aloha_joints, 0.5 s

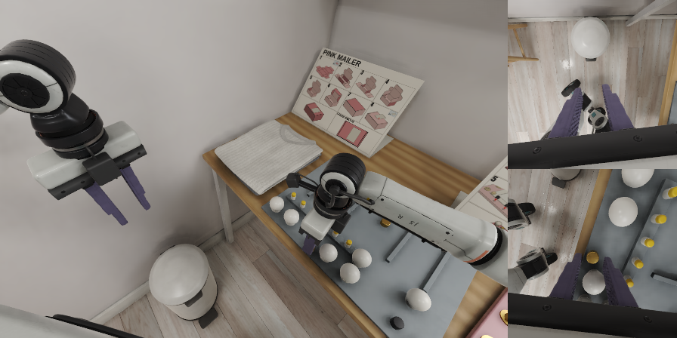R joints 58 23 -75 97 -119 95 7, 425 -71 49, 0 0 -100, 89 -46 0, 38. L joints 102 77 -93 133 98 -94 -64, 319 303 224, 0 0 -100, 86 -51 0, 36. Torso joints 375. Base. Camera 148 19 584, 67 16 -73, 23 -97 0
[1.776, 1.350, -1.622, 2.323, 1.706, -1.649, -1.123, 0.28, 1.017, 0.402, -1.303, 1.701, -2.070, 1.659, 0.117, 0.30, 0.375, 0.000, 0.000, 0.000]

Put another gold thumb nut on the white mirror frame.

[1.776, 1.350, -1.622, 2.323, 1.706, -1.649, -1.123, 0.28, 0.985, 0.396, -1.328, 1.666, -2.105, 1.610, 0.102, 0.30, 0.375, 0.000, 0.000, 0.000]
